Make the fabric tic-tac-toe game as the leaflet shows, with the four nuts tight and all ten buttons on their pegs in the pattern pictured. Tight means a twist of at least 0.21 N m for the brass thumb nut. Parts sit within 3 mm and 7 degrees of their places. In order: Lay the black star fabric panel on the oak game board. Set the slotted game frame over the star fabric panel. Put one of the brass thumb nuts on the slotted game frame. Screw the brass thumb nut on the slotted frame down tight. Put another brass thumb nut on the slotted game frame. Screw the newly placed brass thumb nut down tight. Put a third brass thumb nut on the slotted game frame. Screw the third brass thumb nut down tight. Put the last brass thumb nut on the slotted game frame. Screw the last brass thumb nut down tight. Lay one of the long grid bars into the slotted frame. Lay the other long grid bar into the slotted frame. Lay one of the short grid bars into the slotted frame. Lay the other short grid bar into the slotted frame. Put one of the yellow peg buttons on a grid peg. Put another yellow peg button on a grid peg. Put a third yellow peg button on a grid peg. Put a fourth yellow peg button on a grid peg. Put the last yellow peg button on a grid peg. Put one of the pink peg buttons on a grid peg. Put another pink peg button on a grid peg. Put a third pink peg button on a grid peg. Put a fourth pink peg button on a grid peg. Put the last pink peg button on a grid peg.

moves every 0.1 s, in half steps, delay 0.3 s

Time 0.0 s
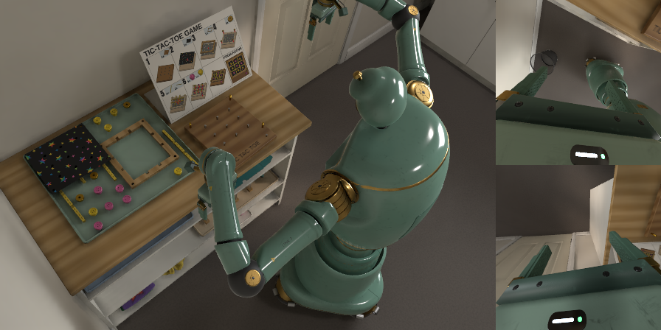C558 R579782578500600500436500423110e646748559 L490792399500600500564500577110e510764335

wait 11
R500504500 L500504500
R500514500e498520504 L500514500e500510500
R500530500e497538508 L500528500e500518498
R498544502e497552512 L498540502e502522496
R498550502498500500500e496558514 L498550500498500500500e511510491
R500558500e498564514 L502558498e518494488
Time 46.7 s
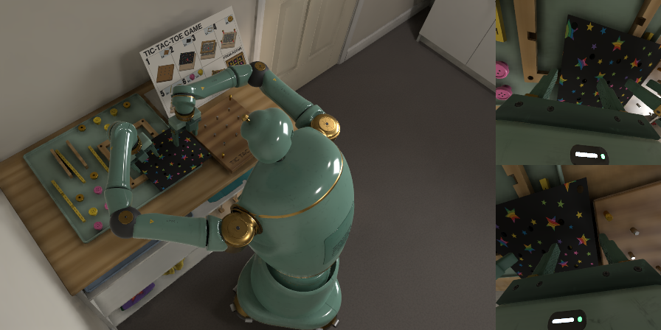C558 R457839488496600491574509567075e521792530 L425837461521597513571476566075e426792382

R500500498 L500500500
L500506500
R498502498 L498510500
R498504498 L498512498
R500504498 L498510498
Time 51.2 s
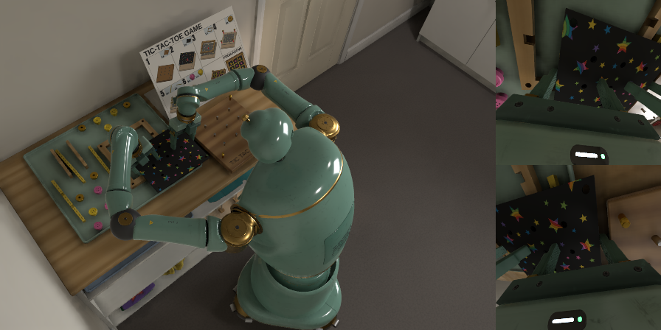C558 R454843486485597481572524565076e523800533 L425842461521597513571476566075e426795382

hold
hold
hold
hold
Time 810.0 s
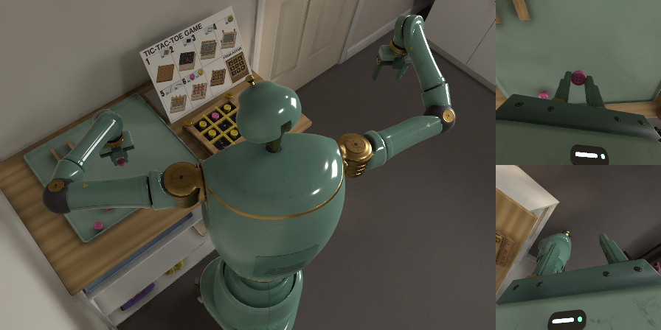C558 R631778517500600501600500506075e655756457 L407828457499600499592501539026e389760388

L584490556502492500500
L584492554502492500500
L585496552500492500500e531482592
L585498550500492498500
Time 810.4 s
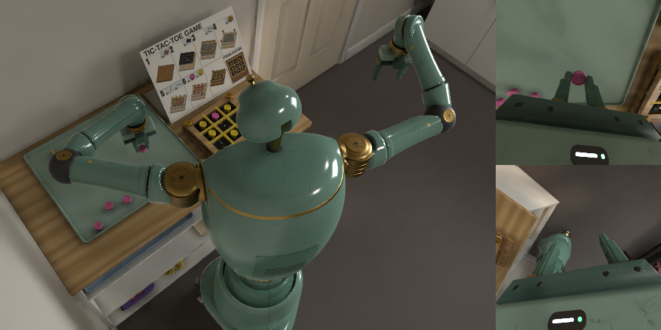C558 R631778517500600501600500506075e655756457 L423827471500600499589501546026e390757409

L585496548502492498500
L585498546502492498500
L585498546500492500500
L589498547500492500500
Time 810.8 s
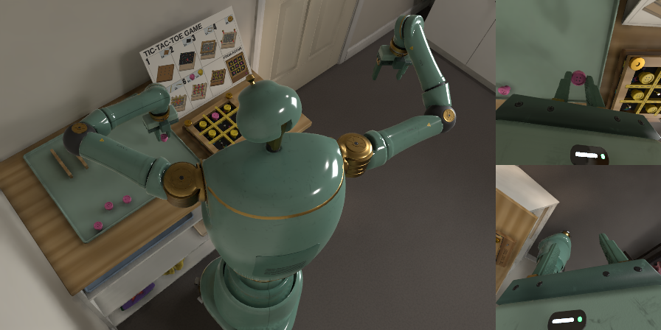C558 R631778517500600501600500506075e655756457 L441826482499600499586501551026e397753428

L593500545502492500500
L595502545502492498500
L593502545502492498500
L591500545502492500500
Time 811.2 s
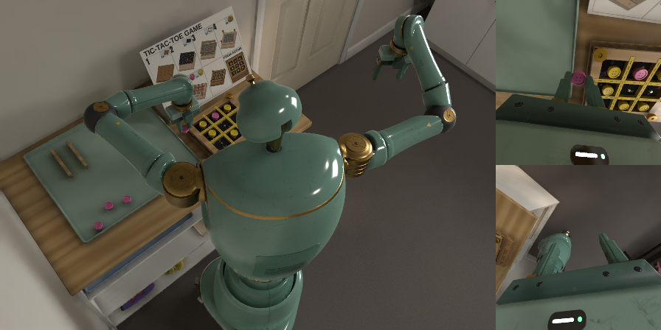C558 R631778517500600501600500506075e655756457 L459826493499600499583501556026e408752446

L589500545502494500500
L587500544502494498500
L582502542500494498500
L570500536502494500500
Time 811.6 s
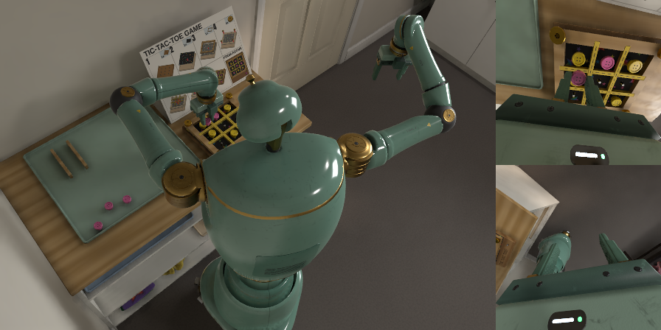C558 R631778517500600501600500506075e655756457 L479826502499600500579501561026e424752460

L557498531502494500500
L540502523
L526508515500498498500
L515512510
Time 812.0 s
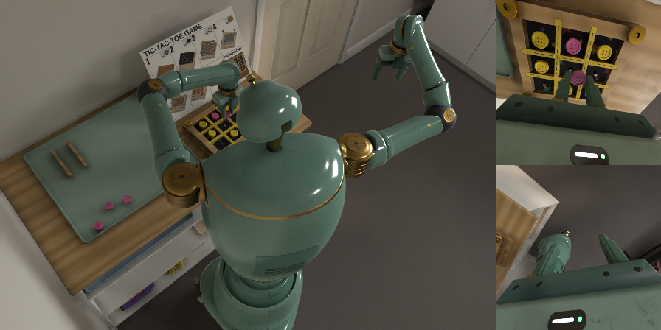C558 R632778517500600501600500506075e655756457 L497827511499600499576501565026e442753469

L505514505
L502514500502500500500
L498516498
L498516498
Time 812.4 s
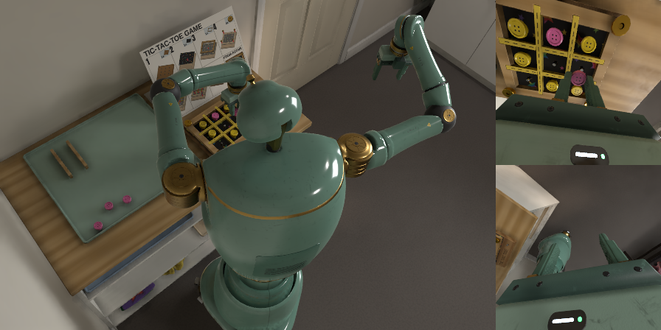C558 R632778517500600501600500506075e655756457 L503828515499600499575501566026e449755471

L500514498
hold
hold
hold
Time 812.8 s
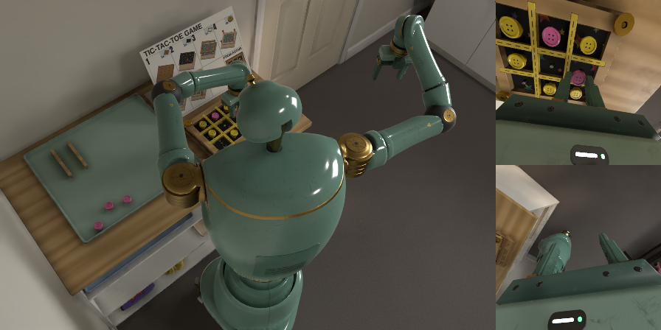C558 R632778517500600501600500506075e655756457 L503832515499600500575500566026e449757471

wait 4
L500500500
L502500504
L504500504
L504500504
L502502502
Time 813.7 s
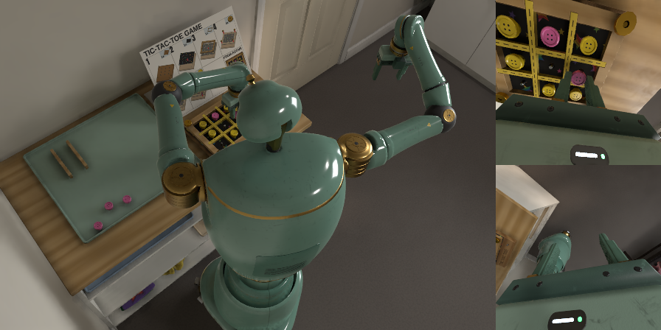C558 R632778517500600501600500506075e655756457 L503833515499600500575500566026e449758471

hold
L500502498
L500504498
hold
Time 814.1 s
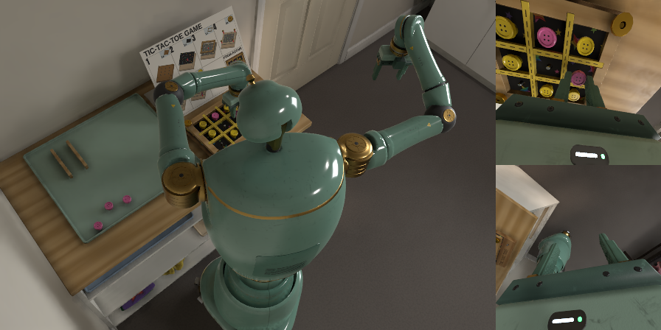C558 R632778517500600501600500506075e655756457 L504833516499600500575501566026e451759472

L502502500
L502502500
L500504498
hold
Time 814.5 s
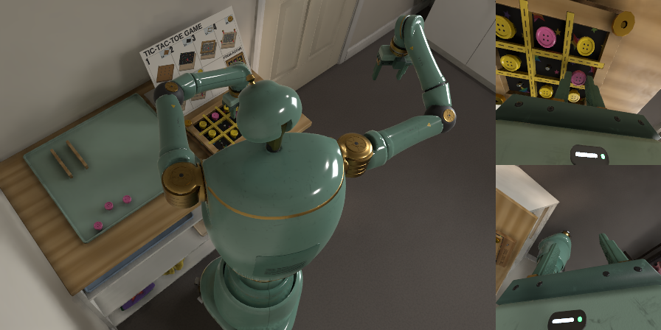C558 R632778517500600501600500506075e655756457 L504834516499600500575500566026e451759472

L500504500
L500502500
L500502500
L500504500
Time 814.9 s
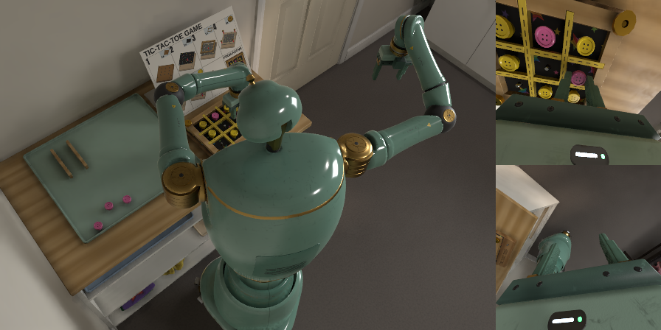C558 R632778517500600501600500506075e655756457 L504835516499600500575500566026e451760472

L500504500
L498504500
L498504500
L500504500
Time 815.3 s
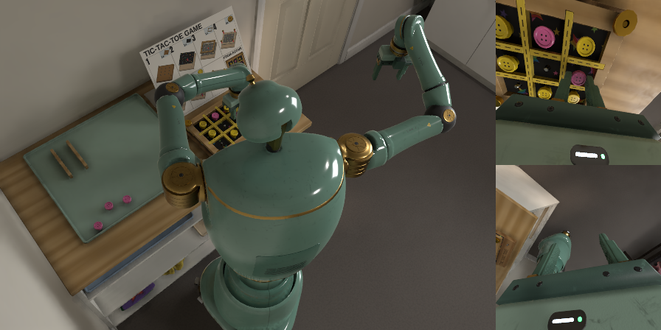C558 R632778517500600501600500506075e655756457 L504836516499600500575501566026e451760472

L500502500
L500502500
hold
hold
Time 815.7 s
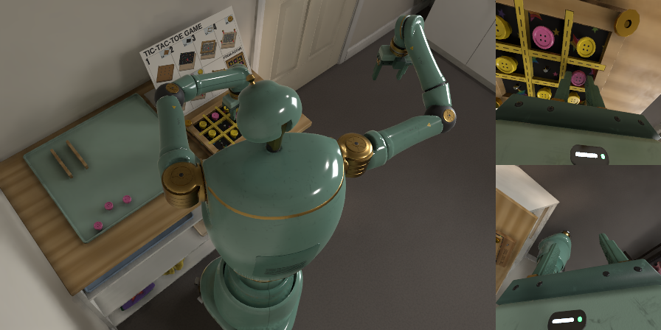C558 R632778517500600501600500506075e655756457 L504837516499600500575500566026e451761472

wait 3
L500502500500500500515
L500502500500500500510
hold
L500498500
hold
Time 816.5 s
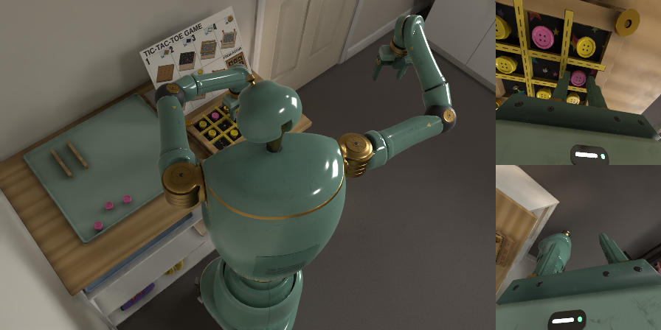C558 R632778517500600501600500506075e655756457 L504837516499600500575501566041e451761472

hold
hold
L500490498
L502480498
L502472500
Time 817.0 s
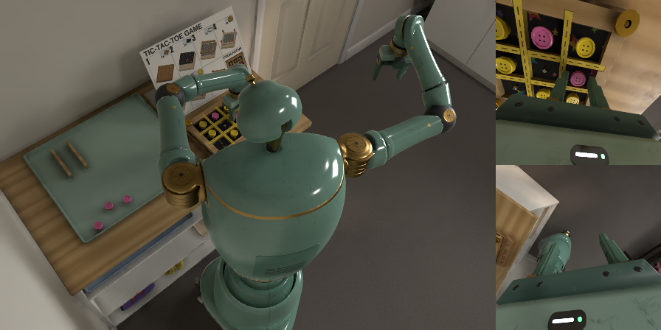C558 R632778517500600501600500506075e655756457 L504837516499600500575501566036e451761472

L498470500
L483470492500502500500
L466474482500504500504
L443484471500504500500
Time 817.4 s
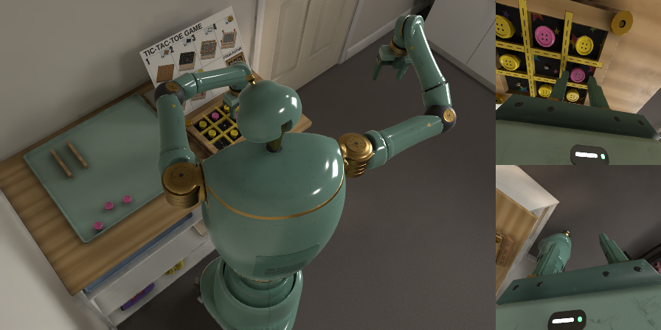C558 R632778517500600501600500506075e655756457 L504833517499600500575500566036e451759472

L426494463500504500497
L414498458500504500500
L409500455498504500500
L407500455498506500500
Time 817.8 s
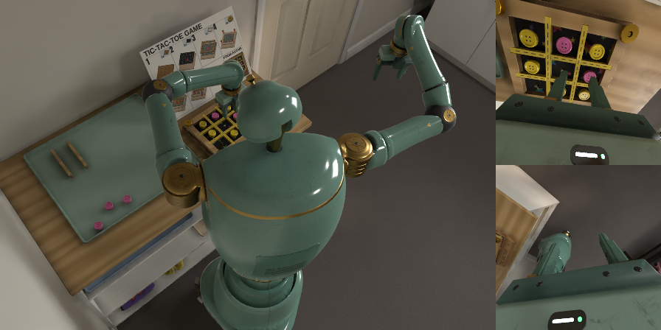C558 R632778517500600501600500506075e655756457 L496829512499600500576500565040e443755469

L409500455
L409500453498504502500
L411502451498506502505
L411500451
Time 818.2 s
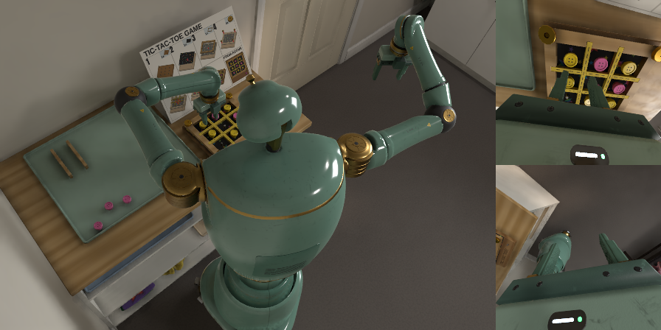C558 R632778517500600501600500506075e655756457 L477828503500600501579499562037e425754461

L409496451500504500497
L411494449500506500500
L414496446498506502500
L414500442498504502500
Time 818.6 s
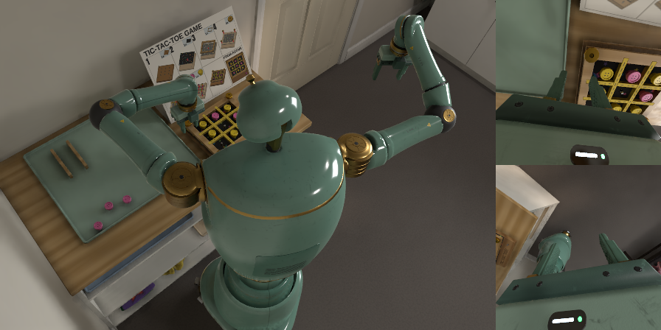C558 R632778517500600501600500506075e655756457 L458828493500600501581500559042e409753447

L417504438498504502500
L419502434498506500500
L425500433500506500504
L428500431500504500500
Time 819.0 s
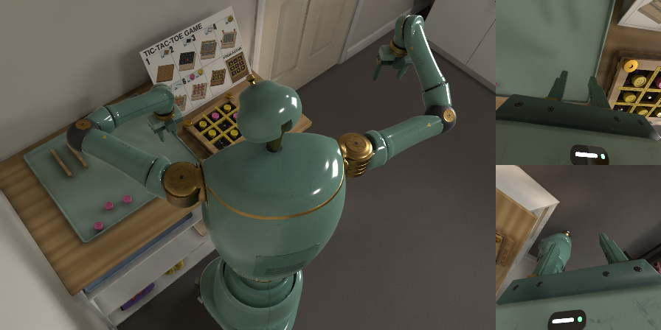C558 R632778517500600501600500506075e655756457 L441828481500600501583500556040e397754429

L430504429498504502497
L434506426498506502500
L441506423500506502500
L443504417500506500500
